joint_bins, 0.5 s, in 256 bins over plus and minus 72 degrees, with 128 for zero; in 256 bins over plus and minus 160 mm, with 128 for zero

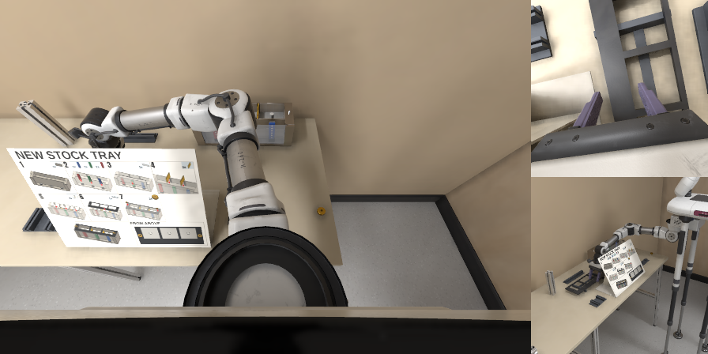R joints -6 90 -100 83 -88 55 -1, 635 518 42, 0 42 -91, 100 0 0, 64. Torso joints 685. Base. Head 0 57. Camera 240 0 613, 54 0 -84, 0 -100 0

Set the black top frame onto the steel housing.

125 126 127 124 127 126 127 148 128 128 128 128 128 128
